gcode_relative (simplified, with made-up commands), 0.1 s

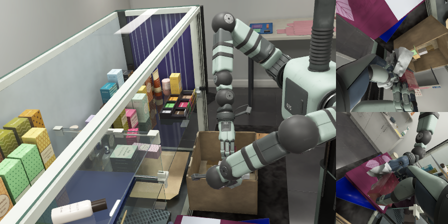R 370 4 371, 0 9 -100, 36 93 8, 67, tips 15 -1 105, 17 79 106, 3 78 105, -11 78 102. L 393 50 344, -33 -94 -4, 42 -19 89, 0, tips 10 -37 104, 18 -41 105, 3 -42 107, -10 -38 102. Base. Camera 702 966 1093, -11 -88 -46, -98 19 -11

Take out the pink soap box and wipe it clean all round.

T1 G91 G1 X0.0 Y0.0 Z0.0 A0.0 B0.0 C0.0 S52.1
T2 G91 G1 X1.6 Y4.2 Z1.0
